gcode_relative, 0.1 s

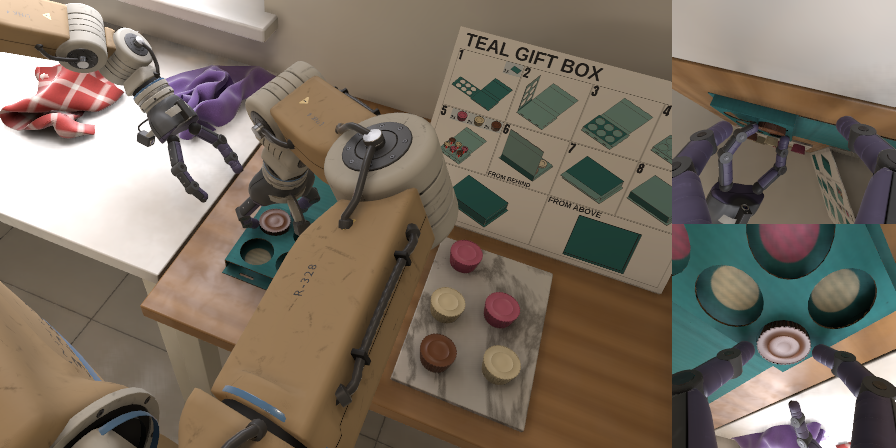R 483 -4 40, 18 25 -95, -81 59 0, 51, tips 0 -34 146, 0 33 146. L 495 118 43, -7 -78 -62, 94 15 -30, 93, tips 0 55 146, 0 -55 147. Base. Camera 17 -355 710, 58 30 -76, 53 -85 6

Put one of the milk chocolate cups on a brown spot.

T1 G91 G1 X-0.9 Y-3.6 Z9.1 A0.0 B0.0 C0.0 S64.8
T1 M100 (thumb) 0.0 1.5 0.0
T1 M100 (index) 0.0 -1.3 0.0
T2 G91 G1 X0.0 Y0.0 Z0.0 A0.0 B0.0 C0.0 S93.8
